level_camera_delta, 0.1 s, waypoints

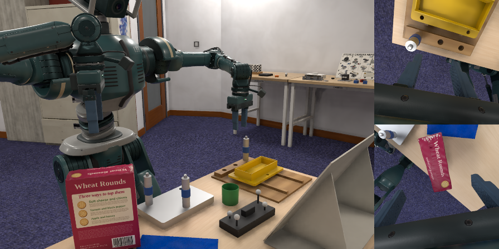R -219 177 710, 0 100 0, 18 0 -98, 110. L 198 326 1179, 0 100 0, -68 0 -73, 48. Base. Camera 1249, -1 26 97, 100 3 0

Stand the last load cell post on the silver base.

R500501500500499500500 L526516539500500500500 B500500500
